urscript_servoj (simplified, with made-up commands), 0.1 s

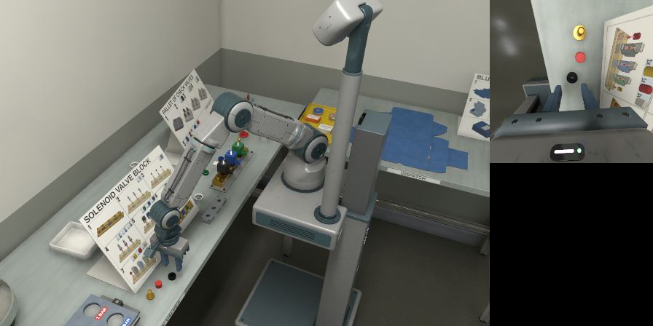R joints -59 49 5 91 -6 41 -24, 320 498 57, 0 -1 -100, 100 2 0, 38. Torso joints 611. Base. Camera -262 1231 1148, 33 -73 -60, -91 -42 1
servoj([-1.0291, 0.8508, 0.0898, 1.5941, -0.1084, 0.7155, -0.4218])
rq_move(168)
set_torso([0.611])
set_base([0.000, 0.000, 0.0000])

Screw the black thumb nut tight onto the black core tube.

servoj([-1.0375, 0.8687, 0.0885, 1.5679, -0.1107, 0.7104, -0.4141])
set_base([0.000, 0.000, -0.0003])
